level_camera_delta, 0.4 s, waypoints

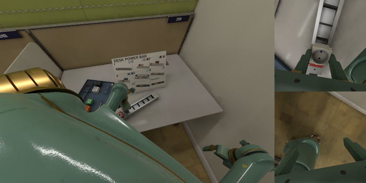R 436 623 -11, 0 100 0, 80 0 -61, 110. L -86 580 256, 0 100 0, 55 0 -84, 43. Base. Head 37 56. Camera 1424, 0 83 56, 100 0 0

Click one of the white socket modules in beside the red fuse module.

R500500500 L501523500500499500490 B500500500
